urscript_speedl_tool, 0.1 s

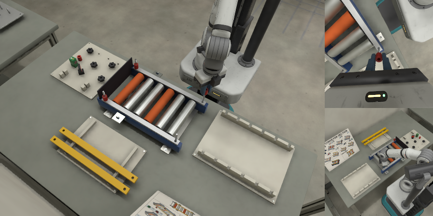R 190 753 576, 0 100 0, 88 0 48, 19. Base. Camera 1722, 2 84 55, 100 -2 0

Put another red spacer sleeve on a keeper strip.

speedl(in_tool([0.000, 0.000, 0.026, 0.00, 0.00, 0.00]), a=5)
rq_move(232)
set_base([0.000, 0.000, 0.00])
